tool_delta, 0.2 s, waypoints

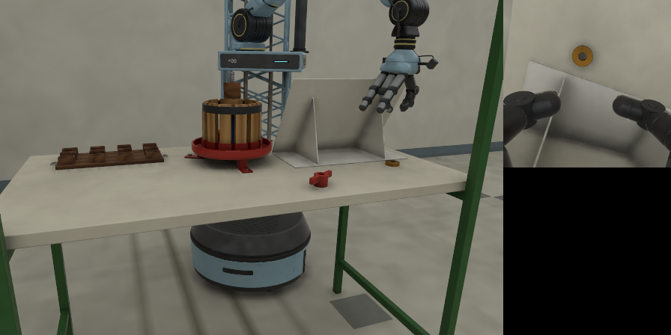R 444 146 1173, -1 100 1, -80 0 -60, 51, tips 0 -38 161, 30 125 157, 0 36 163, -30 124 158. Base. Camera 1063, 0 28 96, 100 -2 0

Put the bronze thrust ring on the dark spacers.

R502492551500501501501t500499500i500500500m500501500r500501499 B500500500
